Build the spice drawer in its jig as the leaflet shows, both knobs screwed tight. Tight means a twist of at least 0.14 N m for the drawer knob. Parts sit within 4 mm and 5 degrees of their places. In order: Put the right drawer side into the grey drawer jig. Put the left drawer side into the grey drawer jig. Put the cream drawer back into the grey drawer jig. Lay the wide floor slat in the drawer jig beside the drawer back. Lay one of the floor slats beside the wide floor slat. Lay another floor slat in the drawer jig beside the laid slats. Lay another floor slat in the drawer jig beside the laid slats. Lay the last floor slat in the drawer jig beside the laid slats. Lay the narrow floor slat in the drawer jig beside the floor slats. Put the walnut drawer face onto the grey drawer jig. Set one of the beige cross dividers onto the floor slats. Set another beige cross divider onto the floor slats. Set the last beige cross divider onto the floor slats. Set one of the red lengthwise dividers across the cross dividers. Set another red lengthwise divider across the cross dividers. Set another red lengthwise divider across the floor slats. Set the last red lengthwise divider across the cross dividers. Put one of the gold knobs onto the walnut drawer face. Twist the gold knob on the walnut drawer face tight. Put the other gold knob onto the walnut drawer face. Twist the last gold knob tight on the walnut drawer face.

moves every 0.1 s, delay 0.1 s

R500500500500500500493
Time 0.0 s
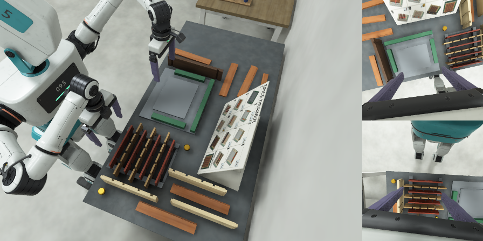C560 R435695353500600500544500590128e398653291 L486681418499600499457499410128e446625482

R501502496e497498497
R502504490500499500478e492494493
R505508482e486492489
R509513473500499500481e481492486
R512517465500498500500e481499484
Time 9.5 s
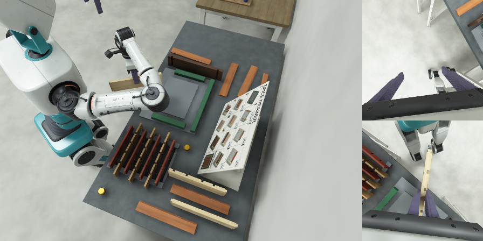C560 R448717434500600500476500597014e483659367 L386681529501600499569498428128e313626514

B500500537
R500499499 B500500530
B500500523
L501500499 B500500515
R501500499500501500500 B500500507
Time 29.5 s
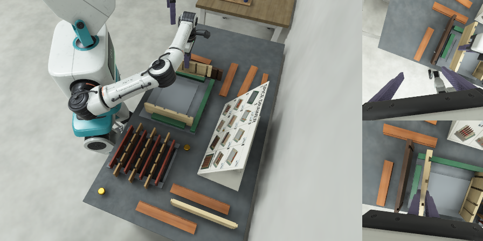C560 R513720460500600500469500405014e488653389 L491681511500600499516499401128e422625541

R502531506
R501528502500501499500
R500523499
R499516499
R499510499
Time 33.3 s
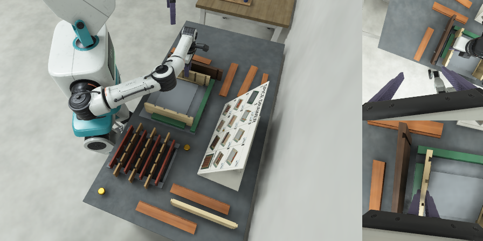C560 R513739462499600500464500407014e488664393 L491681511500600499516499401128e422625541

hold
R500501500
hold
R500501500
hold
R500502500
hold
R500500500
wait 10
R500500500500500500517
hold
hold
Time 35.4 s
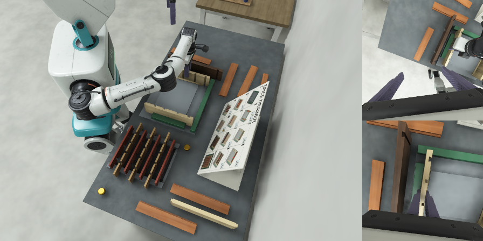C560 R513740462499600500464500407014e489665392 L491681511500600499516499401128e422625541

hold
hold
hold
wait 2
R500493500
R500483500
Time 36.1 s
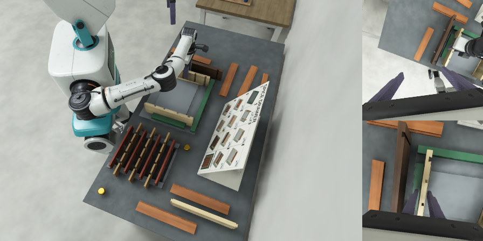C560 R513740462499600500464500407031e489665392 L491681511500600499516499401128e422625541

R501471500
R501464499
R501461489
R501465476
R499479463
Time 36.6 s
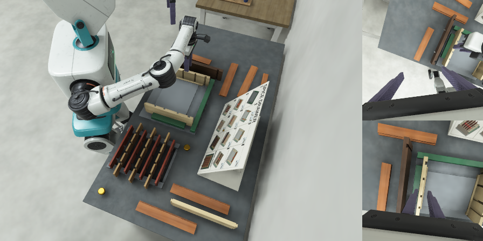C560 R514723459500600500464500407031e488657390 L491681511500600499516499401128e422625541

R498493454
R498500450
R498501449
R498500449
R498500449
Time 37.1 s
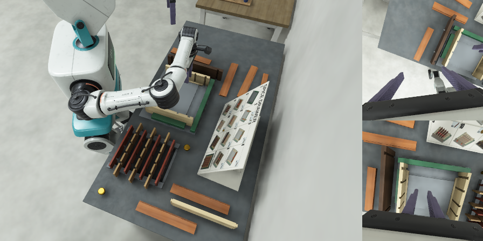C560 R513719434500600501464501407031e491652365 L491681511500600499516499401128e422625541

R498500450
R498501451
R498501451
R499500451
R500500451
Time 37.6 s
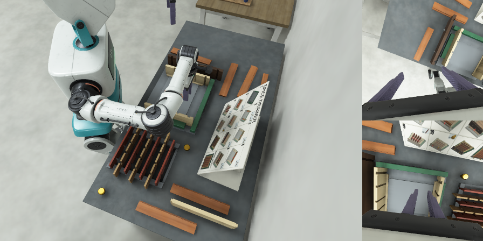C560 R512719407500600501464501407031e486654339 L491681511500600499516499401128e422625541

R500500451
R499500451e477503463
R498499450
R498499450
R499499450
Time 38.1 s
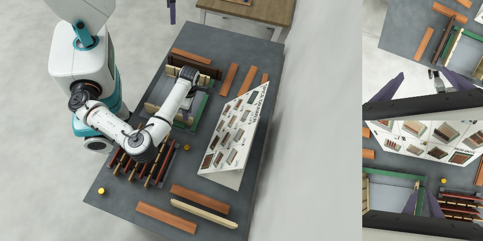C560 R512718380500600501464500407031e475656318 L491681511500600499516499401128e422625541

R500500450
R499500450
R500500450
R501499450
R501500451
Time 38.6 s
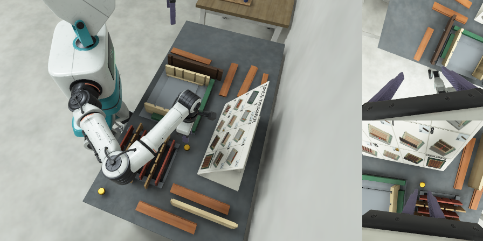C560 R512718349499600501464500407031e457663300 L491681511500600499516499401128e422625541

R500501451
R501501451
R502500450
R505499451
R508499451
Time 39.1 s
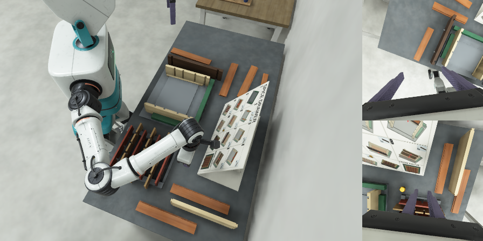C560 R513718325499600501464500407031e447666295 L491681511500600499516499401128e422625541

R511500452e496498499
R514501452
R517502454
R517503455
R517503458
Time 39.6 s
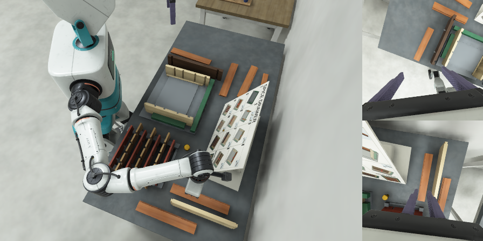C560 R520719299499600501464500407031e446666295 L491681511500600499516499401128e422625541

R517504462
R515511470
R511517478
R507520487
R505519493
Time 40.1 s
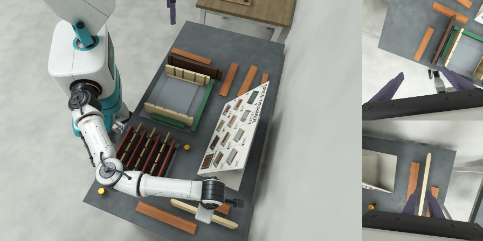C560 R527725282499600501464500407031e454666299 L491681511500600499516499401128e422625541

R503515497
R501510500
hold
R500501500
hold
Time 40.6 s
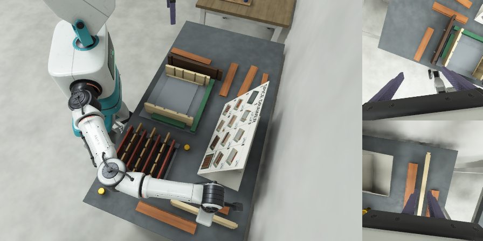C560 R528730281499600500464500407031e455667299 L491681511500600499516499401128e422625541

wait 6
R500504500
R500509500
R500514500
R500516500
R500516500
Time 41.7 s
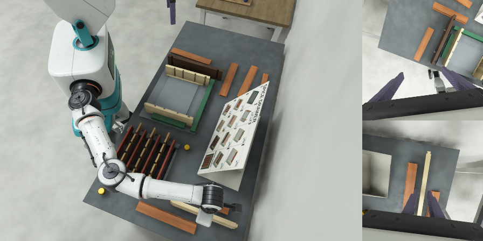C560 R528735281499600500464500407031e455668299 L491681511500600499516499401128e422625541

R500514500
R500512500
R500510500
R500508499
R499505499
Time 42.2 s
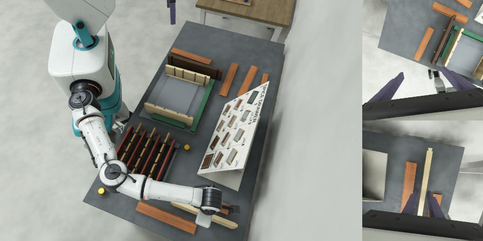C560 R528742281499600500464500407031e455670299 L491681511500600499516499401128e422625541

R500502500
hold
R500500500500500499469
R500500500
R500500500500500500500
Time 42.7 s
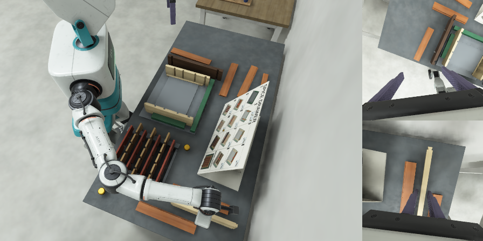C560 R528743281500600500464500407031e454671298 L491681511500600499516499401128e422625541

hold
hold
hold
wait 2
R500492500
R500482500e500492501
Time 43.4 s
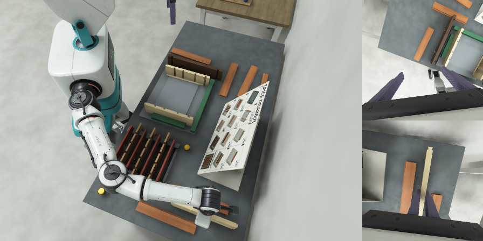C560 R528743281500600500464500407014e454671298 L491681511500600499516499401128e422625541

R500469501
R497460502
R493455505500498500500
R488456509500496500500
R477469518500494501500
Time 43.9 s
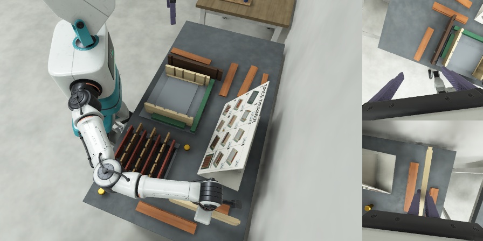C560 R525721283500600500467500406014e451665297 L491681511500600499516499401128e422625541

R466484526500491501500
R460493529501489500500
R459495531501489500500
R461496534501487501500
R465496537501485502500
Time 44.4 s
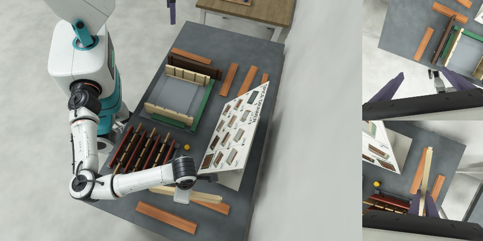C560 R507716297501600499484499401014e436669291 L491681511500600499516499401128e422625541

R474497541501484502500
R483498543501483501500
R493499544501482501500
R500498543501481501500
R505499543501481501500
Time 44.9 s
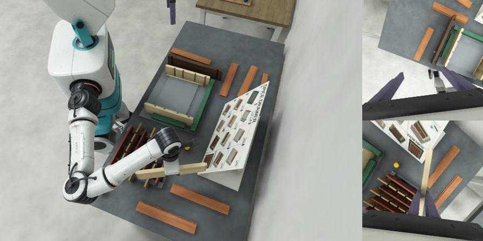C560 R498714321500600499519499402014e433670290 L491681511500600499516499401128e422625541

R508499543501482500500
R508498542501482500500
R507498542501482500500e525487510
R506498542501482500500
R507497541500482500500
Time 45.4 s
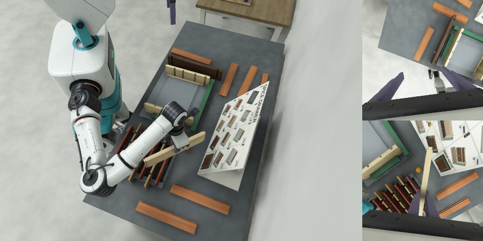C560 R501714342500600499548500413014e444666294 L491681511500600499516499401128e422625541

R509498544500482500500
R511499547501482500500e533485522
R513500549501484500500
R516500549501486499500
R516500549501487500500
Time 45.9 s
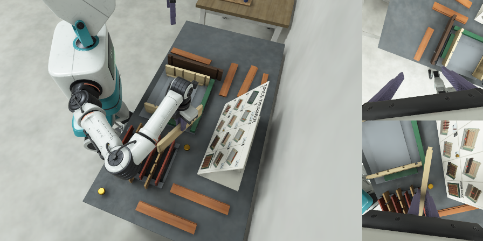C560 R507714368500600499574500433014e462658305 L491681511500600499516499401128e422625541

R515499548501488500500
R517498547500490499500
R518499546500491499500
R519500547501492499500e524493541
R519500547501492499500
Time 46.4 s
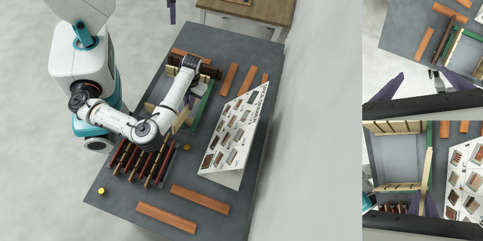C560 R516714394499600499586500449014e480654326 L491681511500600499516499401128e422625541

R518499545500492499500
R517500542500493499500
R515501537501494499500
R512502531501494499500
R509508521501496500500
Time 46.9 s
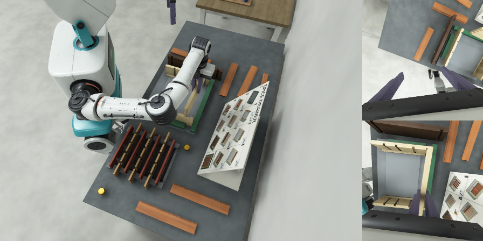C560 R524714417500600499592500461014e489653349 L491681511500600499516499401128e422625541

R506513513500498500500
R503513506
R501509501
R500504499
hold
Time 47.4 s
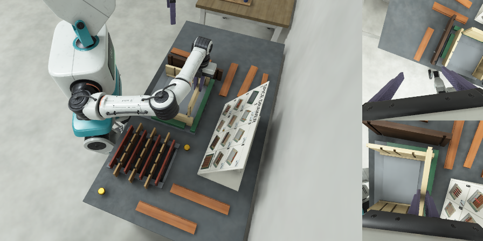C560 R526720422500600499593500464014e491655356 L491681511500600499516499401128e422625541

R500500500
hold
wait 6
R501500500501500499500
R501502500
R501503499
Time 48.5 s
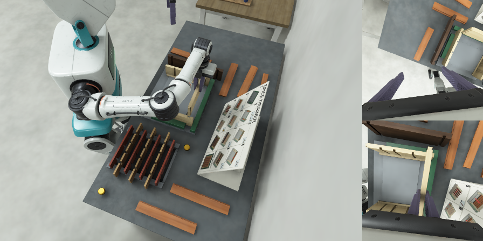C560 R527720423501600500593500464014e491656355 L491681511500600499516499401128e422625541

hold
R501502500
R500502500
hold
R500500500
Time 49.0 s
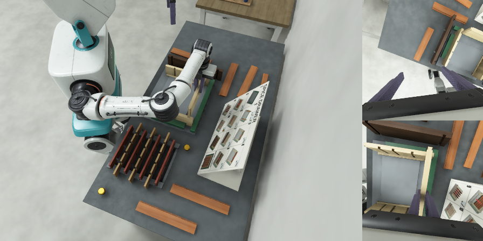C560 R527722422501600500593500464014e491657355 L491681511500600499516499401128e422625541

hold
hold
hold
hold
hold
hold
hold
hold
hold
R500500500
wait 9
R499499501
hold
hold
hold
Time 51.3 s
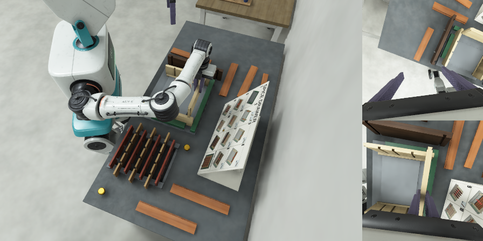C560 R527722423501600500593500464014e491657355 L491681511500600499516499401128e422625541

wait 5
R500500499
hold
hold
R500501500
hold
R500501500
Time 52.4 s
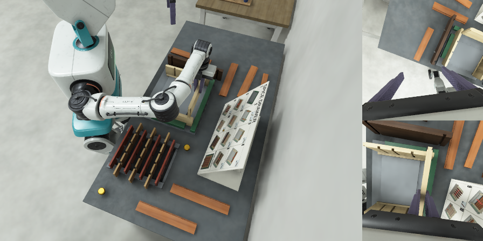C560 R527723422500600500593500464014e491657355 L491681511500600499516499401128e422625541

R500501500
R499502500
R499503500
R500504500
R500505500
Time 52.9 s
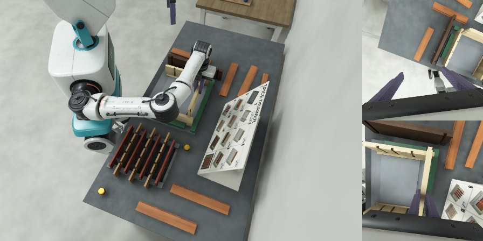C560 R527724422501600500593500464014e491658354 L491681511500600499516499401128e422625541

R500505500
R500505500
R500504500500500501500
R500505500
R500505500
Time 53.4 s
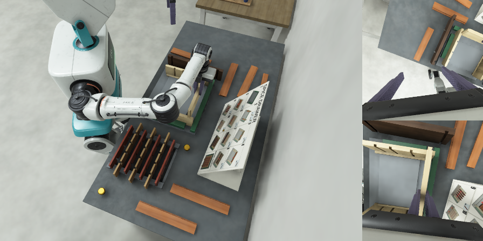C560 R527727422500600500593500464014e492659354 L491681511500600499516499401128e422625541

R500505500
R500504500
R500505500
R500505500
R500505500
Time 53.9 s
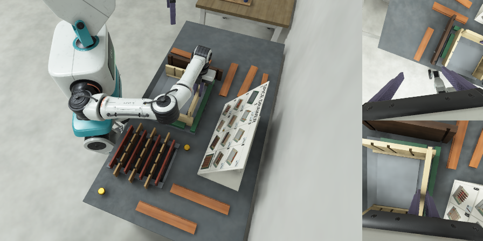C560 R527730422500600500593500464014e492661354 L491681511500600499516499401128e422625541

R500505500
R500505500
R500505500
R500505500
R500506500
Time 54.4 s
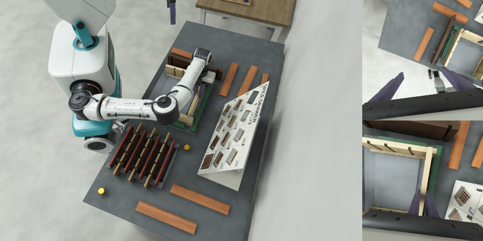C560 R527733422500600500593500464014e492662355 L491681511500600499516499401128e422625541

R500505500
R500505500
R500505500
R500505500
R500505500
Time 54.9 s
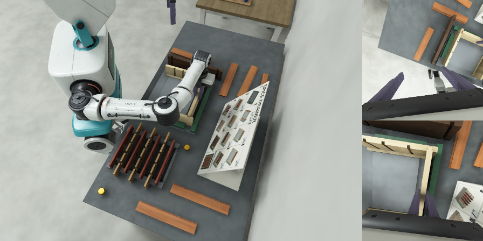C560 R527736422500600500593500464014e492664354 L491681511500600499516499401128e422625541

R499505500
R499505500
R500504500e500498500
R500503500
R500501500
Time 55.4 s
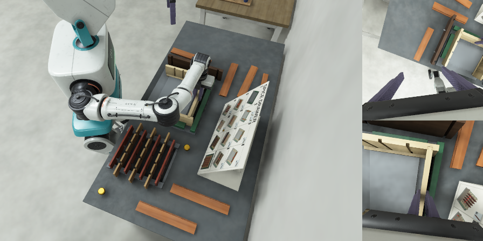C560 R527739422500600500593500464014e492664354 L491681511500600499516499401128e422625541

R500502500
R500501500
hold
R500502500
hold
R500500500
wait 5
R500500500500500500517
R499500499
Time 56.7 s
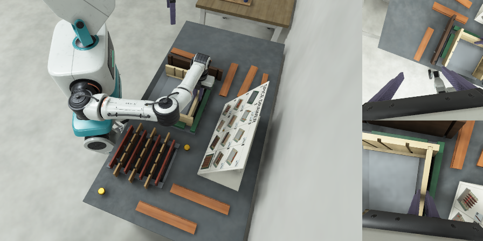C560 R527740422500600500593500464014e492664355 L491681511500600499516499401128e422625541

hold
R500500500
hold
hold
hold
R500493500
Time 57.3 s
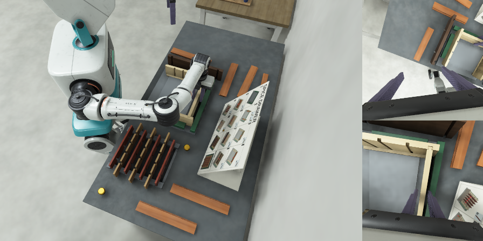C560 R527740422500600500593500464031e492664355 L491681511500600499516499401128e422625541

R500484500
R500471500
R499463498500501500504
R497461488500504500500
R496466475500508500500
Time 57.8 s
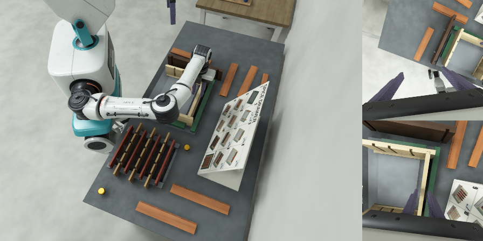C560 R526726421500600500593500463031e492659354 L491681511500600499516499401128e422625541

R495479464500513500500
R494493457500516501503
R493499454499518501500
R493501454499518501500
R492501455500518500500
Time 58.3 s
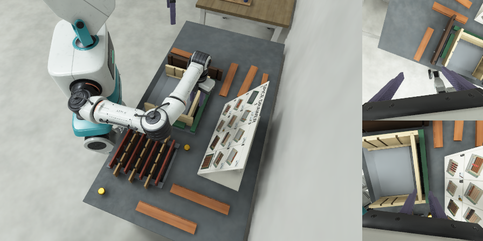C560 R523719400500600500579500439038e486655336 L491681511500600499516499401128e422625541

R492501455500518500505e479500464
R492501456499517501500
R492502456499517501500
R492502456499518500500
R492501456500518500505
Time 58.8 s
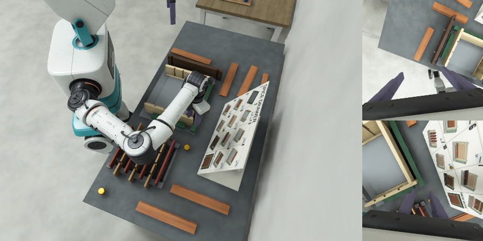C560 R519720373501600500552500414043e471657313 L491681511500600499516499401128e422624541

R492501456500517501500
R492502455499517501503
R492502454499518500500
R492501453500518500500
R494501453500517500500
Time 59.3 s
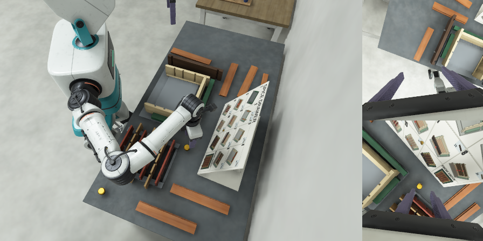C560 R515720350500600500524500403051e459661302 L491681511500600499516499401128e422624541

R496503453499517501504
R498505451499518501500
R501505449499518500500
R505505449499516500500
R510506451499515500500
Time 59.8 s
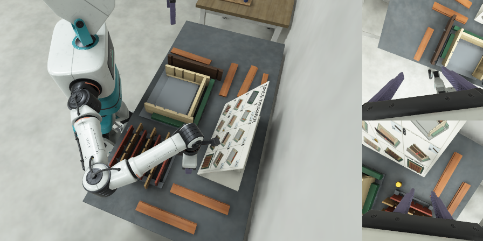C560 R514723320500600500488500401055e444667294 L491681511500600499516499401128e422624541

R517508455499515500500
R521511461500513500505
R521517467499511500500
R517524473499508499500e511498505
R512529484499505499500
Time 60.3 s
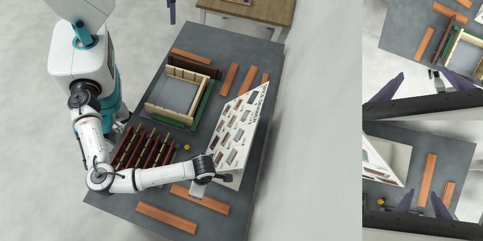C560 R523731300499600501465500406060e449667296 L491681511500600499516499401128e422624541

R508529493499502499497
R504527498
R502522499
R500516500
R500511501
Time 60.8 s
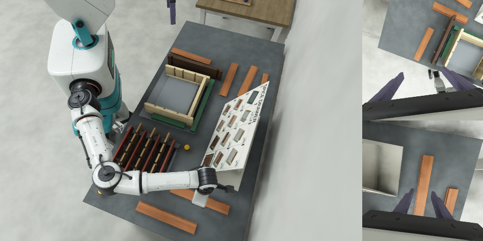C560 R526743297499600500464500407057e451669296 L491681511500600499516499401128e422624541

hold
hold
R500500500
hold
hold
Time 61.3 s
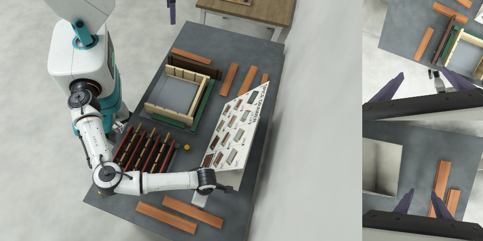C560 R526745298500600500464500407057e450669296 L491681511500600499516499401128e422624541

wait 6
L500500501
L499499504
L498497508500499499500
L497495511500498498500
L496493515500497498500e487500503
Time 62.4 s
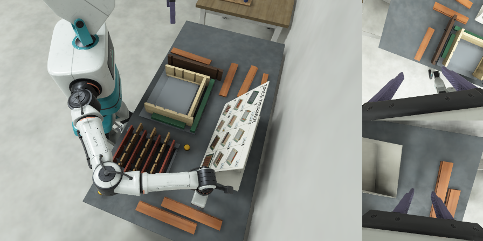C560 R526745298500600500464500407057e450669296 L491681513501600499516499401128e421625542

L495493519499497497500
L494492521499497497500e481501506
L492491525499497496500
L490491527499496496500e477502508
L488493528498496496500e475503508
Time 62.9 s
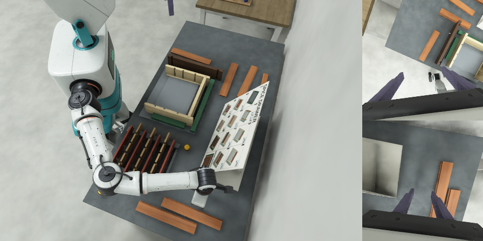C560 R526745298500600500464500407057e450670296 L488676524507600497522496402128e412626545

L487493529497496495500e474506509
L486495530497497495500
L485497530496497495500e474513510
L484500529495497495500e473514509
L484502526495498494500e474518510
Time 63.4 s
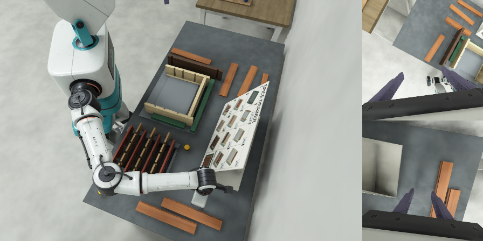C560 R526745298500600500464500407057e450670296 L480673540517598492527487405128e398631551

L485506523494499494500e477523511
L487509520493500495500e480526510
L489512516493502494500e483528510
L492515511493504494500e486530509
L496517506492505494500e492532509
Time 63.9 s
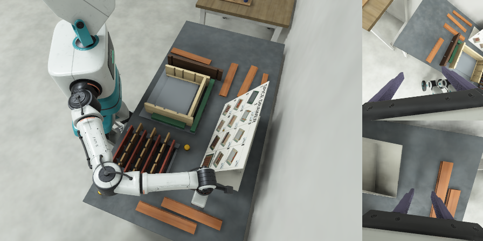C560 R526745298500600500464500407057e450670296 L472677551529594479525472408128e385645557

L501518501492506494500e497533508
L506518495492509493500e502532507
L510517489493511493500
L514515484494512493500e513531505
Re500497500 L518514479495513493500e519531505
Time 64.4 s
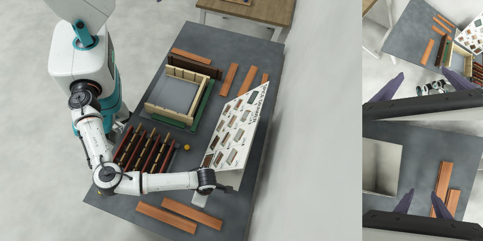C560 R526745298500600500464500407057e450670296 L474686551536585461507455411128e384662561

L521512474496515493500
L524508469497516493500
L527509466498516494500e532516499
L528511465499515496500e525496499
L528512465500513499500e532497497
